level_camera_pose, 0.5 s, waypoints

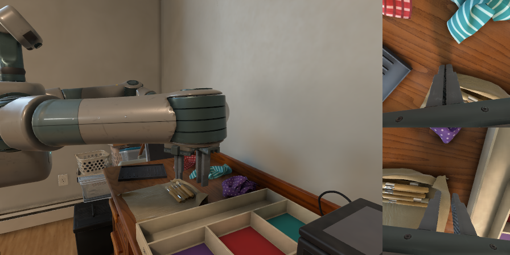R 45 327 733, 0 100 0, 49 0 -87, 22. L -48 406 933, 0 100 0, 90 0 -43, 2. Base. Camera 423, 0 18 98, 100 -2 0
R511582433500600500549500413022 L488601483500600500590500457002 B500500500

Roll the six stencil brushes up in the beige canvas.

L492596487500600500590500457005
